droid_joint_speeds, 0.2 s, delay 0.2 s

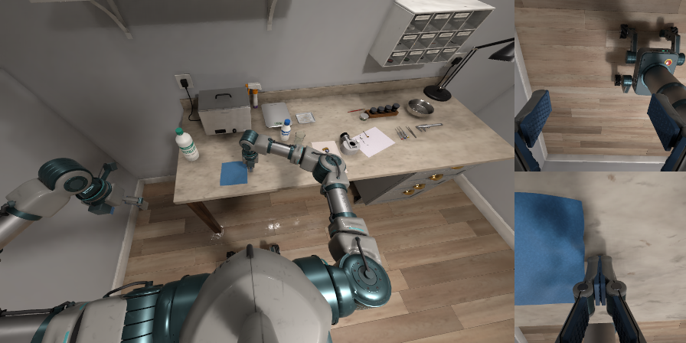R joints 81 18 -84 81 79 -90 64, 536 -40 924, 1 1 -100, -3 -100 -1, 0. L joints 5 105 13 127 112 -93 40, 316 385 1116, 0 0 -100, 0 -100 0, 96. Torso joints 379. Base. Camera 71 -7 1668, 51 -7 -86, -14 -99 0

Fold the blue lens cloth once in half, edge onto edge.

[0.02, -0.26, 0.01, -0.20, -0.02, -0.05, 0.14, 0.74, 0.00, 0.00, 0.00, 0.00, 0.00, 0.00, 0.00, 0.00, 0.000, 0.000, 0.000, 0.00]
